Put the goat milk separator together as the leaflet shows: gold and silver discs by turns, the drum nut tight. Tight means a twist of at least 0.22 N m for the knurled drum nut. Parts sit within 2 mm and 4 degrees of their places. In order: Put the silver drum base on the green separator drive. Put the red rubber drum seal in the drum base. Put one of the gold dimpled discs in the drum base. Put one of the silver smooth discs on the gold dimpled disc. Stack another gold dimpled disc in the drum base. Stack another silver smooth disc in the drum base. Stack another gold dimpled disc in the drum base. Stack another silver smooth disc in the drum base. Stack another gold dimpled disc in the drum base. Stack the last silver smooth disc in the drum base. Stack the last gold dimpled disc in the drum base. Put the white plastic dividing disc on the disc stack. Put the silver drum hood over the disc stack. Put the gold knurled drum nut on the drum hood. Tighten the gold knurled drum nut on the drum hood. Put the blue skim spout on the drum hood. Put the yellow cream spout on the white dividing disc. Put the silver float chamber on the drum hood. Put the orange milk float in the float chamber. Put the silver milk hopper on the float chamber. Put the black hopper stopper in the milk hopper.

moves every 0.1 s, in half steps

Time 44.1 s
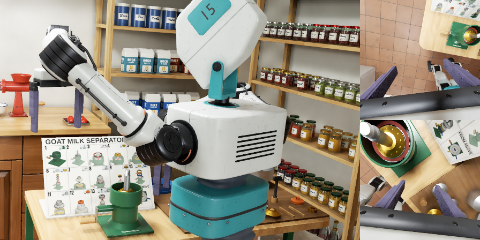C511 R499653667499600500535500594082e564563694 L417585594500600500573500569128e437526522

R565554556
R562556558
R559556558
R551550549
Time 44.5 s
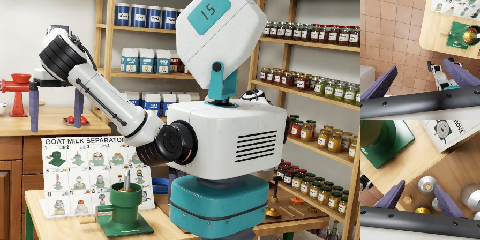C511 R512666679500600500535500594082e578569697 L417585594500600500573500569128e437526522

R541540539
R525532526
R511524511
R502514503
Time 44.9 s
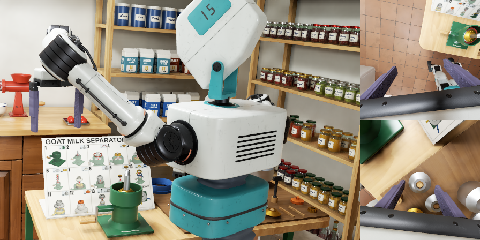C511 R517672684500600500535500594082e584572698 L417585594500600500573500569128e437526522

hold
R500500500
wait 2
R500506500
R499512498
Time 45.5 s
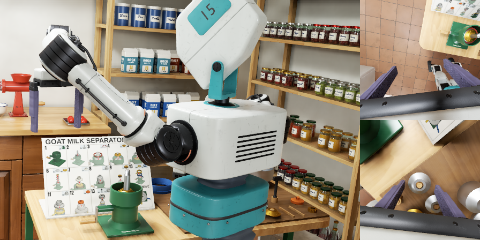C511 R517673684500600500535500594082e584573698 L417585594500600500573500569128e437526522

R500524497
R502530499e487508500
R500524500
R498514501
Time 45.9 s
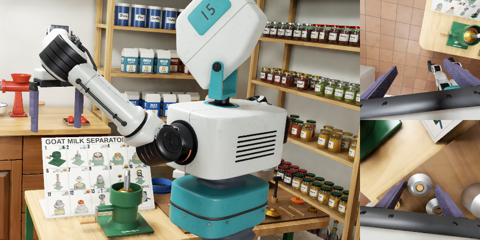C511 R517678684500600500535500594082e582575698 L417585594500600500573500569128e437526522

hold
R500502500
R500502500500500500481
hold
